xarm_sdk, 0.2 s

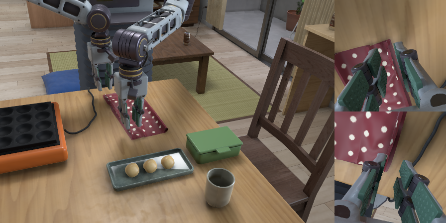R 437 -129 64, 0 0 -100, 8 -100 0, 24. L 685 -96 63, 0 0 -100, 9 -100 0, 24. Camera 1435 -303 589, -77 33 -54, 36 93 5
right.set_servo_cartesian([436.8, -128.7, 63.7, 180.0, 0.1, 4.9])
right.set_gripper_position(183)
left.set_servo_cartesian([685.1, -96.4, 63.1, 179.8, 0.0, 5.2])
left.set_gripper_position(180)

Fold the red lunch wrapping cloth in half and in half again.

right.set_servo_cartesian([436.5, -127.8, 84.7, 179.8, 0.3, 4.9])
left.set_servo_cartesian([684.9, -95.3, 84.8, 179.9, 0.1, 5.2])
